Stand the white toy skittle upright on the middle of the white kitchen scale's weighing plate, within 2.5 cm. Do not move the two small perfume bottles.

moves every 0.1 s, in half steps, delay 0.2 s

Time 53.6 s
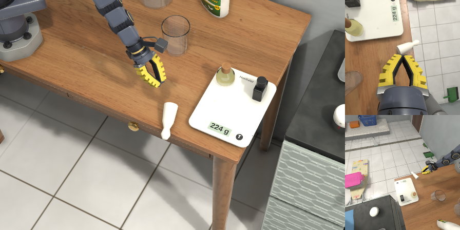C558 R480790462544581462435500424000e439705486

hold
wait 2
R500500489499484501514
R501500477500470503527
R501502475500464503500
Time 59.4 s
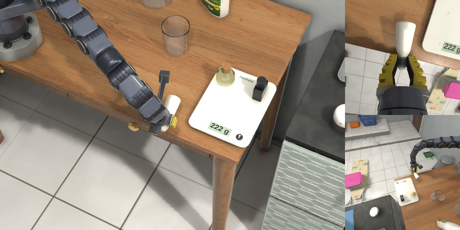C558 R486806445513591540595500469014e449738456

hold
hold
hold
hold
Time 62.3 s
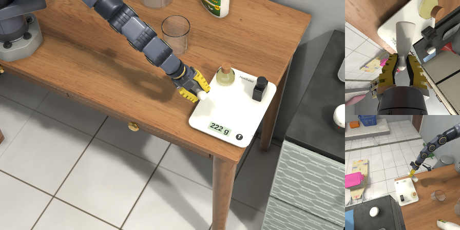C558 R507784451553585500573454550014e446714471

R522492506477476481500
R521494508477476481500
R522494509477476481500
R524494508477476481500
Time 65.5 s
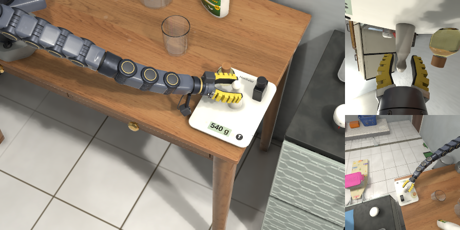C558 R529798462593533515484500599039e438763463

R454478491e461460487
R455476493e462462492
R469480499500498500500e480462496
R476486506501496501500e498450504
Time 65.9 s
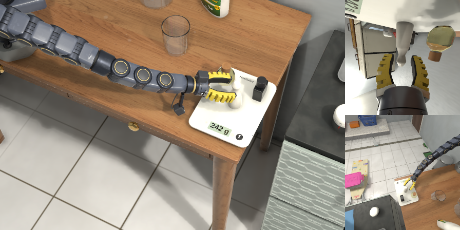C558 R523795461593533515484500599039e432756461

R479480495500500500500e508438509
R481476491e512440513
R481476491e509448516
R480478496e508454517
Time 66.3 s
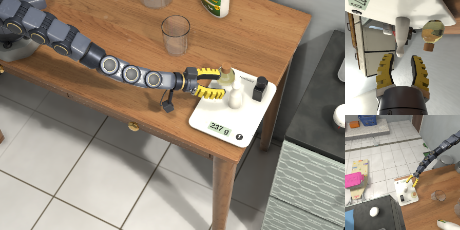C558 R517791461593533515484500599039e432745463

R477472496500500500540e509450524
R473454495500500500540e514434536
R475452496500500500540e514438536
R487470498500500500530e508466520
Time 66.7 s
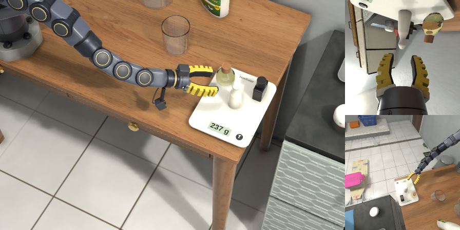C558 R512786460593533515484500599047e434733468

Re504492504
hold
hold
hold
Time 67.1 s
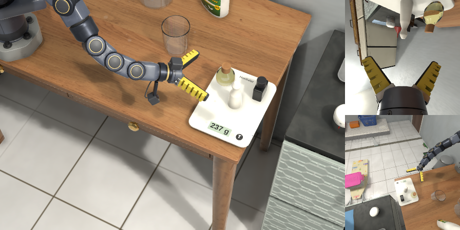C558 R509781459593533515484500599088e435729471

hold
hold
hold
hold
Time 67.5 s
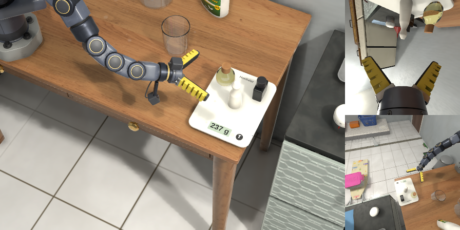C558 R509781459593533515484500599088e435729471

hold
hold
hold
hold
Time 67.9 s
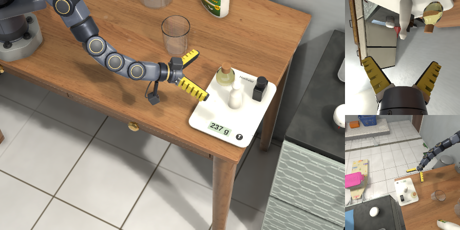C558 R509781459593533515484500599088e435729471

done
